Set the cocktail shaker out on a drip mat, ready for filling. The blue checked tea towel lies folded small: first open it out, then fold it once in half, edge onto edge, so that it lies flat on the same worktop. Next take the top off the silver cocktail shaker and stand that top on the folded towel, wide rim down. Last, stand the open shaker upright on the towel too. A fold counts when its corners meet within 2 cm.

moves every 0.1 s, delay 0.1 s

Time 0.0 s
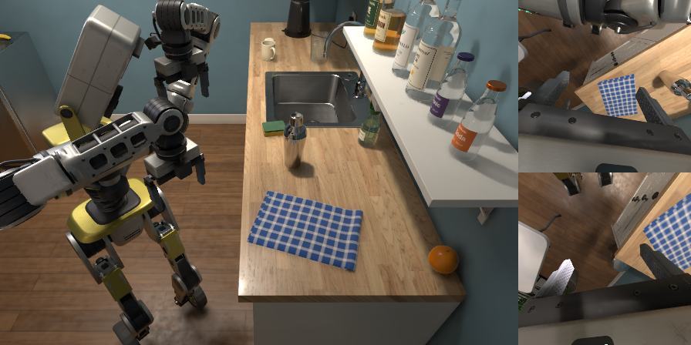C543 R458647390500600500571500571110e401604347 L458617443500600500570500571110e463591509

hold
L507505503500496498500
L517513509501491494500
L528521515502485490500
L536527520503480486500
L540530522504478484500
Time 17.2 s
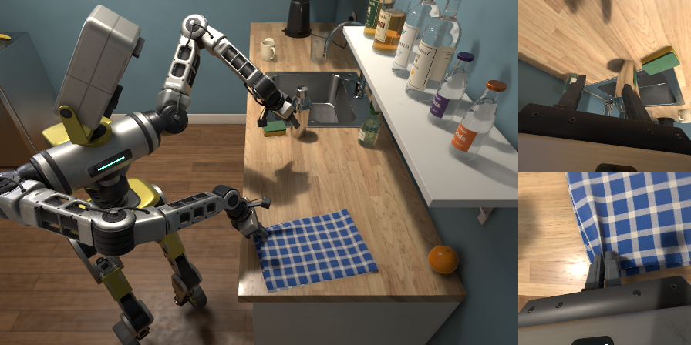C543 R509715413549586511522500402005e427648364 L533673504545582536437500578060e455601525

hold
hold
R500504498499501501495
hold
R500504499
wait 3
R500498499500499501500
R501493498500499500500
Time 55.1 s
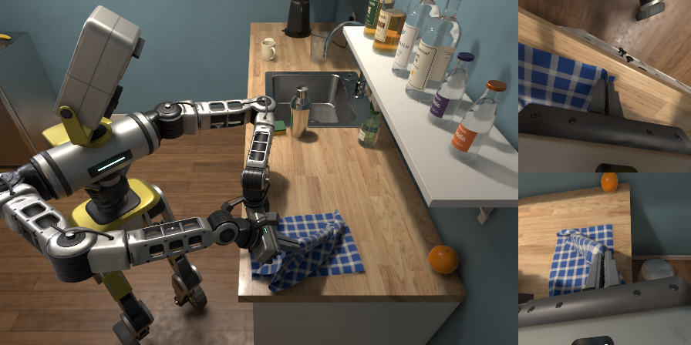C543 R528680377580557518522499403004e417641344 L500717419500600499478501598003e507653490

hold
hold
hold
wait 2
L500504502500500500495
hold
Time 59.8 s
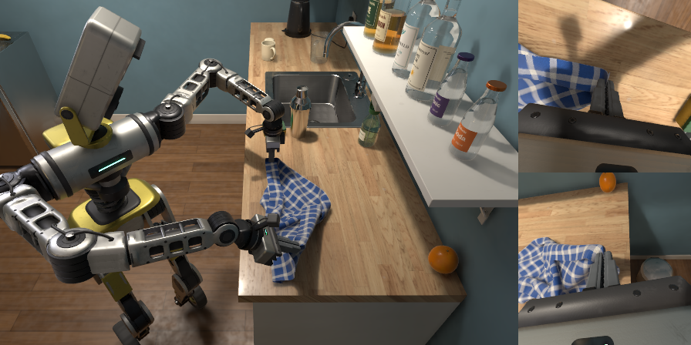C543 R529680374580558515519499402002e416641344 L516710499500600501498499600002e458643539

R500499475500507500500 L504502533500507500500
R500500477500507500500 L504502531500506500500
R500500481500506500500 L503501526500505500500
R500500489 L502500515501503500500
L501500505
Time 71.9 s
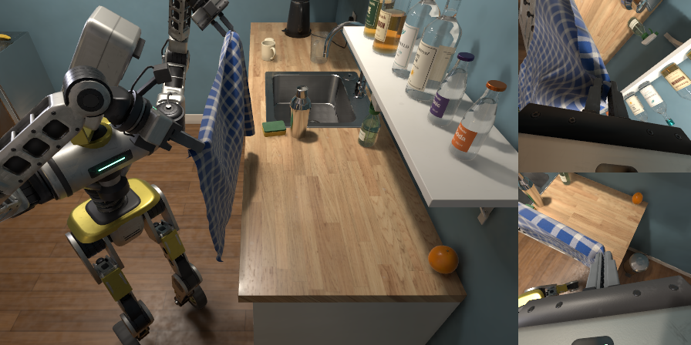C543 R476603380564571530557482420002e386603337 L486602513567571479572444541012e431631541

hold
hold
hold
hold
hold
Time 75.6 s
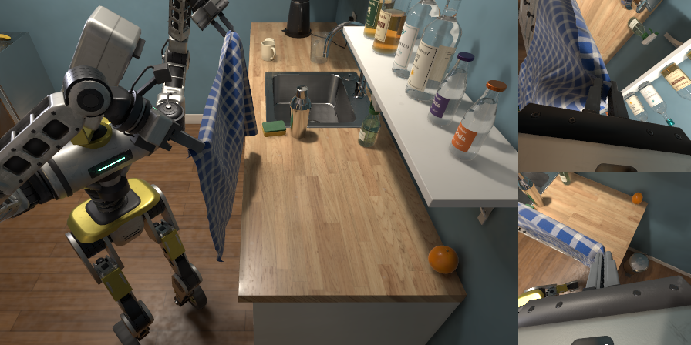C543 R476603380564571530557482420002e386603337 L486602513567571479572444541012e431631541

hold
hold
hold
L497500499491491502500
L494501498483482505500
L492501497478477507500e489500499
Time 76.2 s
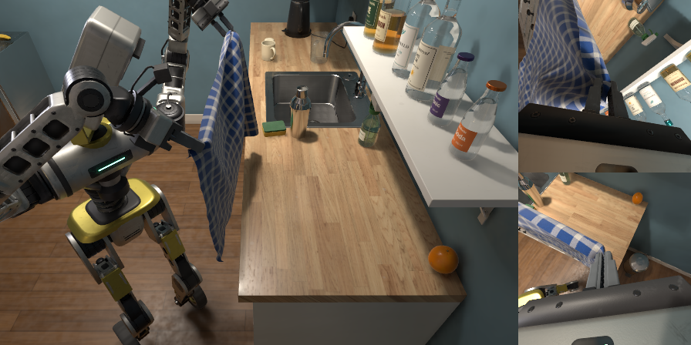C543 R476603380564571530557482420002e386603337 L485603512567571479568453556012e428631541

L492501497477475508500e493499499
L492502497476475508500e497501500
L492502497476475508500e496502500
L492501497478477507500e496502500
L494501497482480506500e499501500
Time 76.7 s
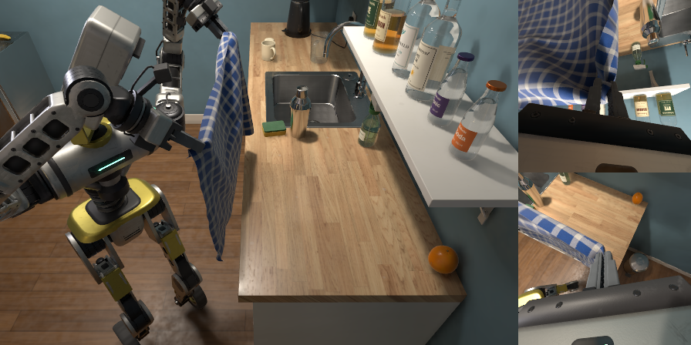C543 R476603380564571530557482420002e386603337 L480603511567571479537493593012e426632541

L497500498489488503500e502503501
L499500500
L500500501499500500500
hold
L500500500
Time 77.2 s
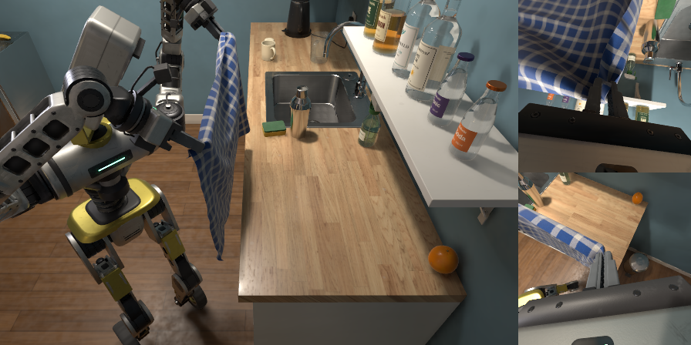C543 R476603380564571530557482420002e386603337 L480604510567571479527503596012e426632541

hold
hold
hold
hold
hold
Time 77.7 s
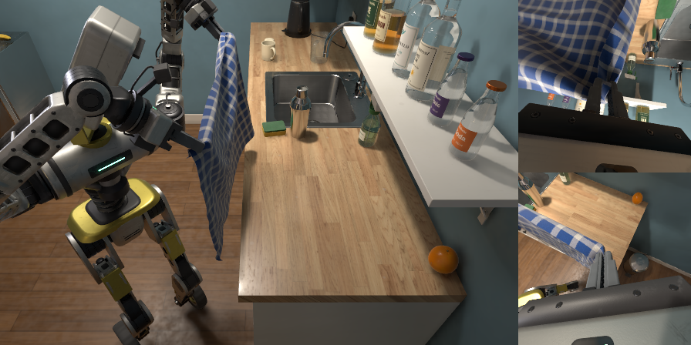C543 R476603380564571530557482420002e386603337 L480604510567571479527503596012e426632541

hold
hold
hold
hold
hold
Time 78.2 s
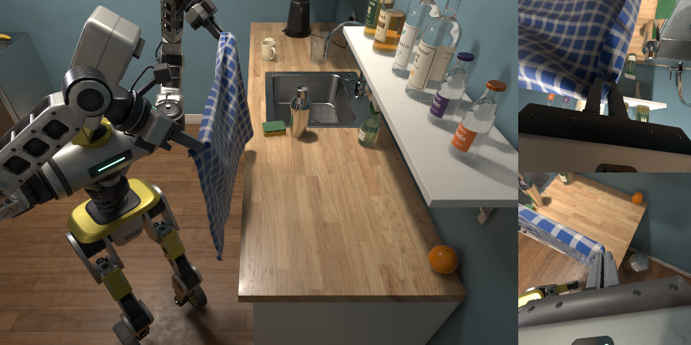C543 R476603380564571530557482420002e386603337 L480604510567571479527503596012e426632541

hold
R500503500e500503500 L500503500e500503500
R500510500e500511500 L500510500e500510500
R500519499e500519499 L500519500e500518500
R500525499e499523498 L500525500e500524501
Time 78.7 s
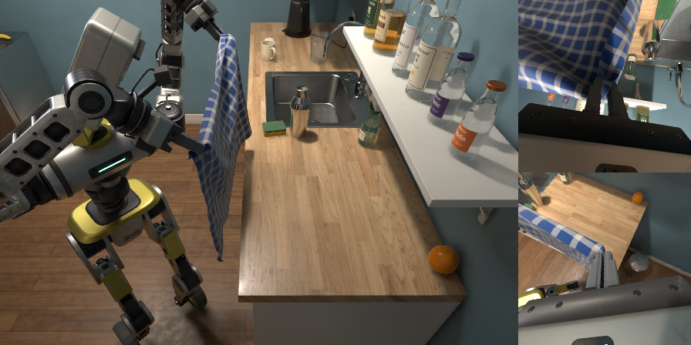C543 R476607380564571529557481420002e386607337 L480608510567571479527503596012e426637541

R500525500e499523498 L500525500e500525501
R500523500e499521499 L500522500e500522500
R500521500e499520500 L500521500e500520500
R500519500e500520500 L500520500e500519500
R500517500e500519501 L500518500e500518500
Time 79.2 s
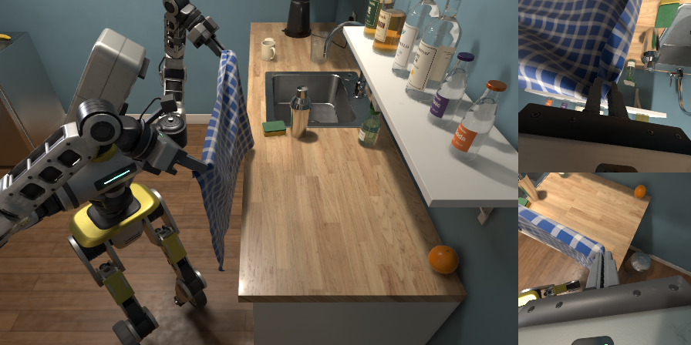C543 R476619380564571530557482420002e386619336 L480619510567571479527503596012e426649541

R500513500e501517503 L500512500e500512498
L499505500
hold
hold
hold
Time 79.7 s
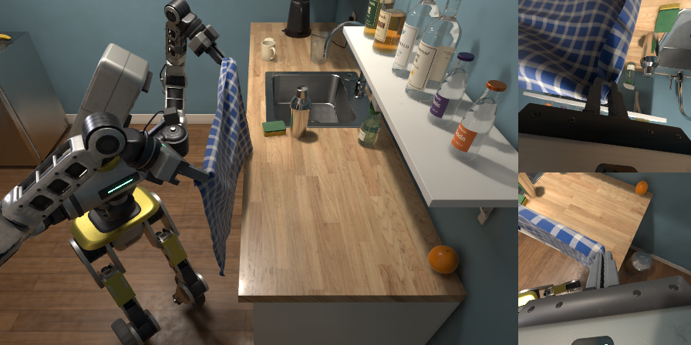C543 R476623380564571529557481420002e386623337 L479623510567571479527503596012e426652541

hold
hold
hold
hold
hold
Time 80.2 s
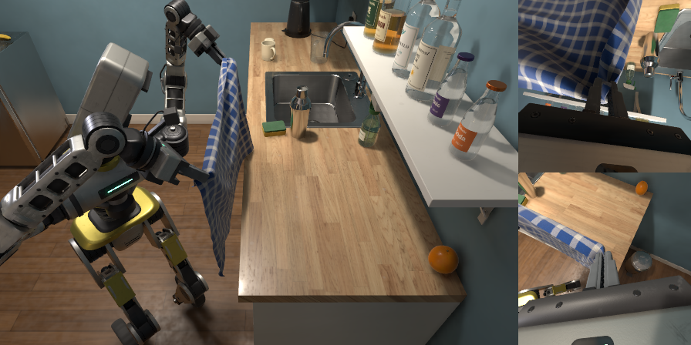C543 R476623380564571530557482420002e386623337 L479624510567571479527503596012e426652541

hold
hold
hold
hold
hold
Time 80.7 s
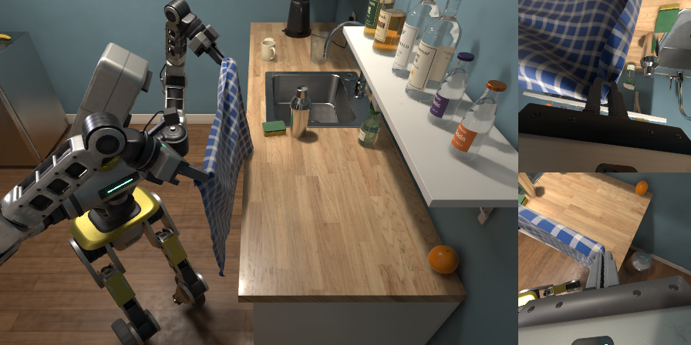C543 R476623380564571530557482420002e386623337 L479624510567571479527503596012e426652541

hold
hold
hold
hold
R511507499499501497500 L511507501502499498500
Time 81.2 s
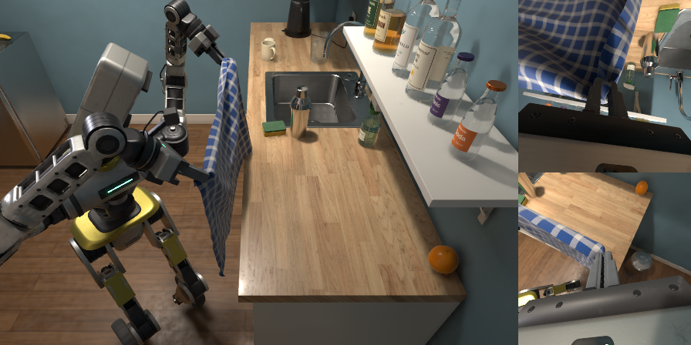C543 R476623380564571530557482420002e386623337 L479624510567571479527503596012e426652541

R524514499498502494500 L523514501503498495500
R536522499497502492500 L533520501504497492500
R541524500497502490500 L536523501505497491500
R543525499496503489500 L538524501506497490500
R543525499496503489500 L539523501506496490500
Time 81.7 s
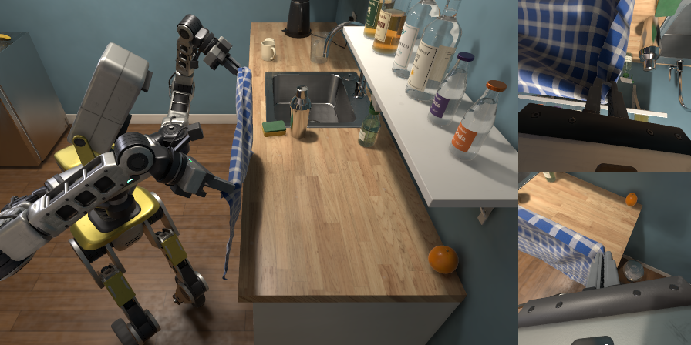C543 R497635379576561523550468419002e394628337 L498635511578561489521490597012e434664543

R544523498497503489500 L540521501506496490500
R545520498497504488500 L541519501506497490500
R545515498498503486500 L541515501504498492500
R544510499501502484500 L540511501501499495500
R542506499503501482500 L539506500498501498500
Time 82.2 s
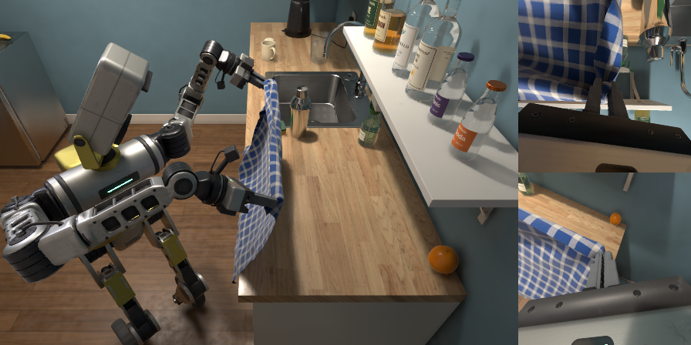C543 R518643379588544518538457418002e405636341 L518643511586551496516482597012e440673543

R541502499504501480500 L539502500496502499500
R541498499504500480500 L540499501495502500500
R540496499504500480500 L540497501496502500500
R535496498504500482500 L535497501497501500500
R528497499503500486500 L528498501497501500500
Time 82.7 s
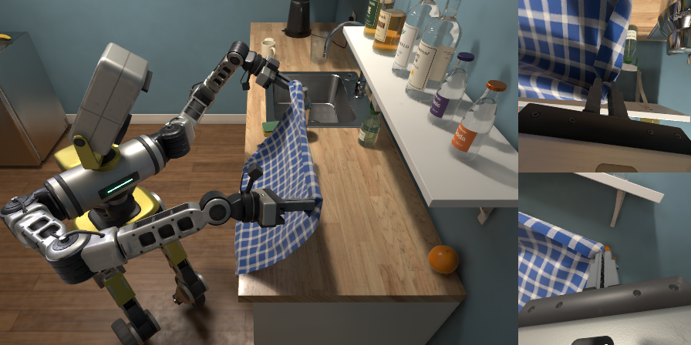C543 R538643380597511521523452415002e416648348 L538643511586551489519488597012e451670541

R516497498502501492500 L516498501
hold
hold
hold
hold
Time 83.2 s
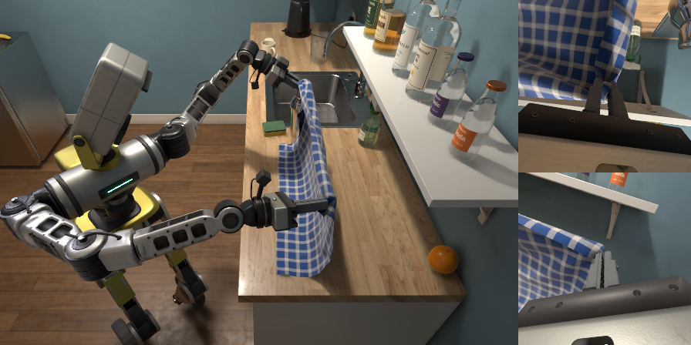C543 R542642379598504520520452414002e419651351 L542643511586550488520490597012e454669541

hold
hold
hold
hold
hold
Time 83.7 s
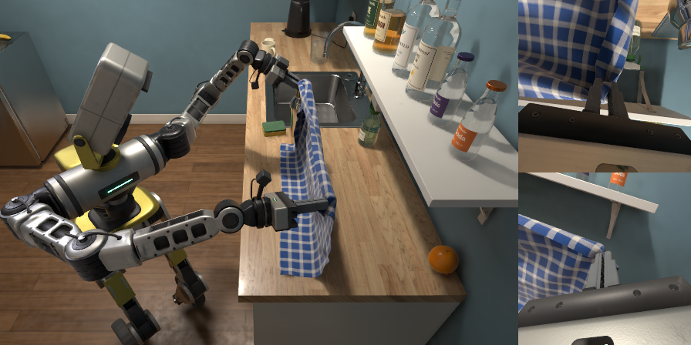C543 R542642379598504520520452414002e419651351 L542643511585550488520490597012e454669541

hold
hold
L500500500
hold
hold
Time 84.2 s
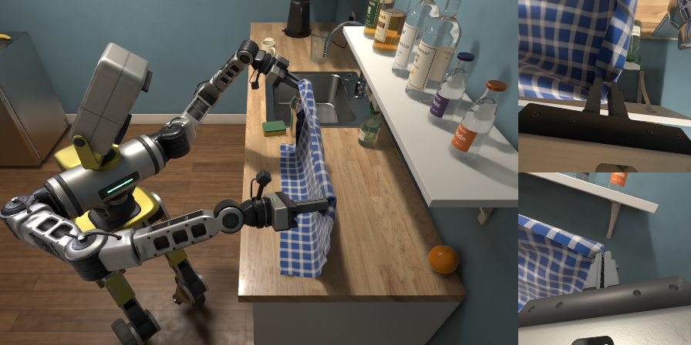C543 R542642379598504520520452414002e419651351 L542643511585550488520490597012e454669541

hold
hold
hold
hold
hold
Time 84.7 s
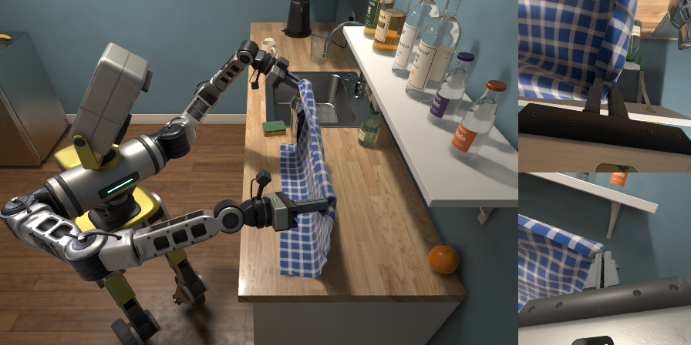C543 R542642379598504520520452414002e419651351 L542643511585550488520490597012e454669541

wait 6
R491493499497498501500e491484494 L491493499497503498500
R480485497495495502500e482474487 L481486498495507496500
R470479495493493504500 L472480498494510495500
R467478496492493505500 L470477497493511494500
R465477497491492505500 L469476497492512494500
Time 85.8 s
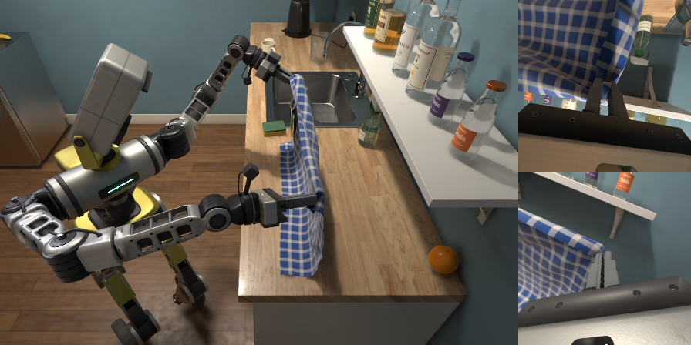C543 R530634378595512529531445422002e411643344 L531634509586541471534497594012e451673541

R464476497491491505500 L467476497491512494500
R463477497491491505500 L466476497491512494500
R462480497491491505500 L466478497492512494500
R463484497492493504500 L467481498495510497500
R466487497494496503500 L469485499497507500500
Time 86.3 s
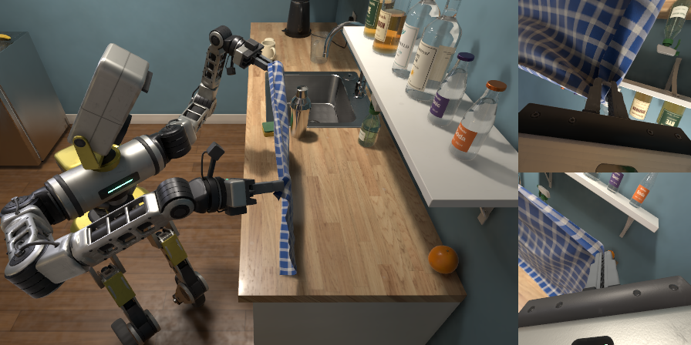C543 R512624377589524539545438435002e400640335 L515624508582530451550505586012e450677541

R469490497497498501500 L471488499500504504500
R470492497 L472491500503502506500
R470494497499501500500 L473493500504501508500
R470495498 L473494501504500508500
R470496499 L472494502504500508500e482478502
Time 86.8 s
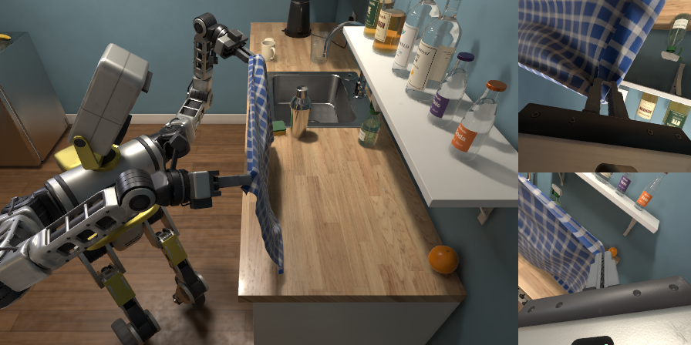C543 R496620376588525540546437438002e388637329 L500619508576540449553506585012e446668542

R470497499499500500500e473496490 L472495501504501508500e479479502
R470498498499501500500 L472495500504501508500
R470498498499501500500 L472495501504500508500
R472499499 L474496501504500507500
R477498499 L478496500504501506500
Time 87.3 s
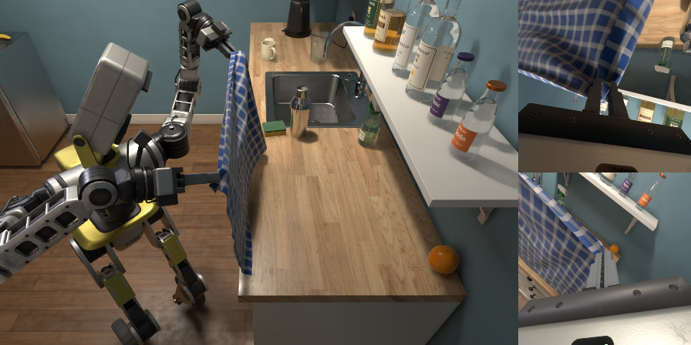C543 R481619376588526539546436438002e374635324 L485617508569554453552507585012e436658543

R486499499499501500500 L487497500
hold
L500500501500500501500
R501501499500500500500
hold
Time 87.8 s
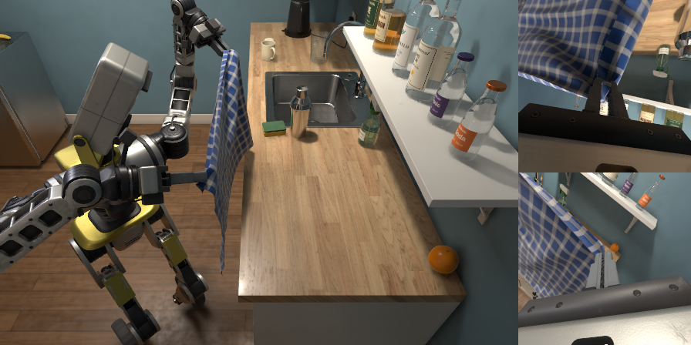C543 R477619376589526539545436438002e371635324 L482616508567558453553507585012e435655542

R500500499
hold
hold
hold
hold
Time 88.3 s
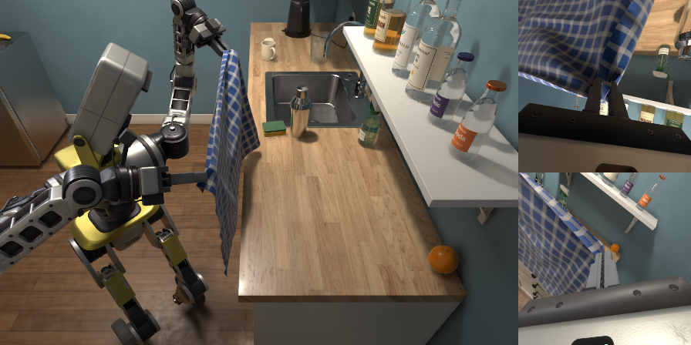C543 R477619376589526539545436438002e371635324 L482616508567558453553507585012e435655542

hold
hold
hold
hold
hold
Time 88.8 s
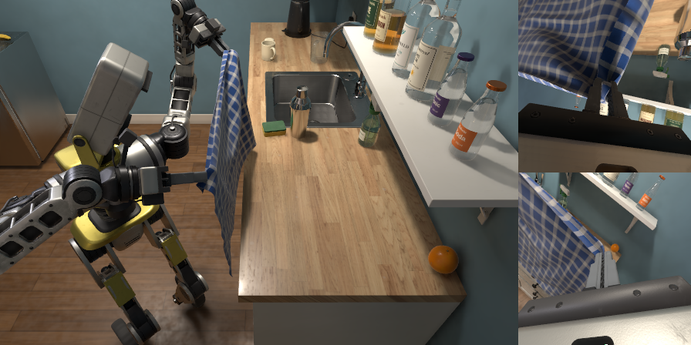C543 R477619376589526539545436438002e371635324 L482616508567558453553507585012e434655542

hold
hold
hold
hold
hold
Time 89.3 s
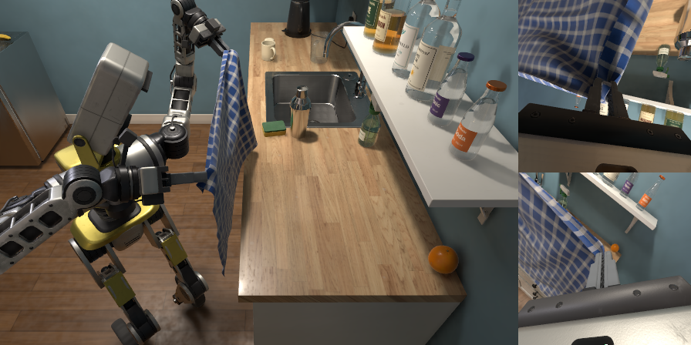C543 R477619376589526539545436438002e371635324 L482616508567558453553507585012e434655542

hold
hold
hold
hold
hold
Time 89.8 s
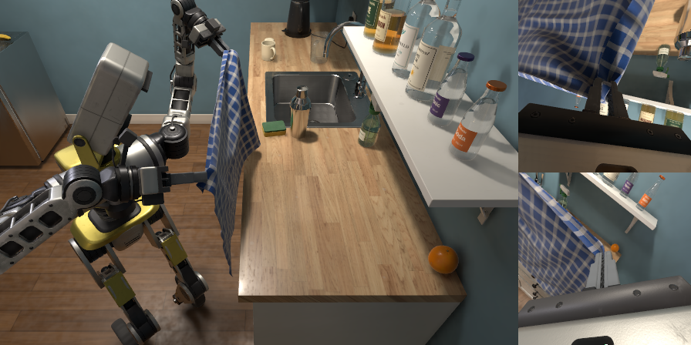C543 R477619376589526539545436438002e371635324 L482616508567558453553507585012e434655542

hold
hold
hold
hold
hold
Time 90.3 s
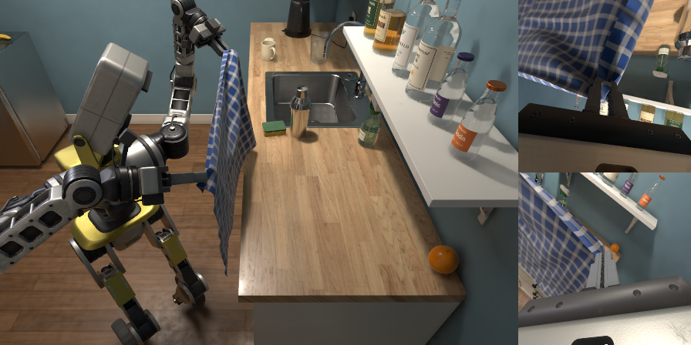C543 R477619376589526539545436438002e371635324 L482616508567558453553507585012e434655542

hold
hold
hold
hold
hold
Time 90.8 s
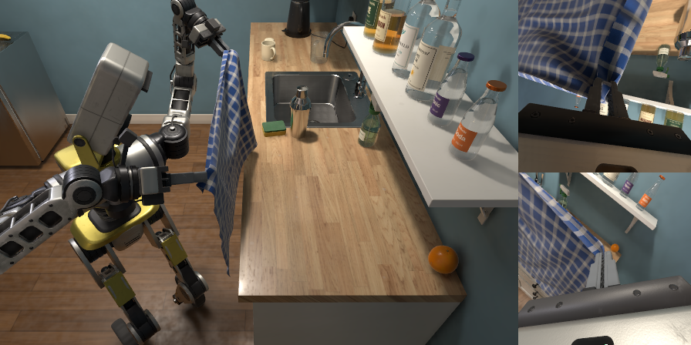C543 R477619376589526539545436438002e371635324 L482616508567558453553507585012e434655542

hold
hold
hold
hold
hold
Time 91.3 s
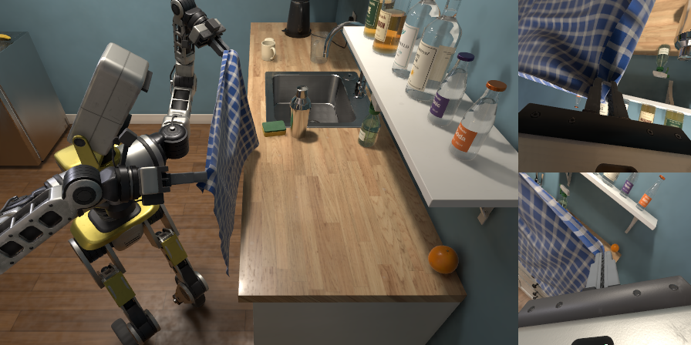C543 R477619376589526539545436438002e371635324 L482616508567558453553507585012e434655542

hold
hold
hold
hold
hold
hold
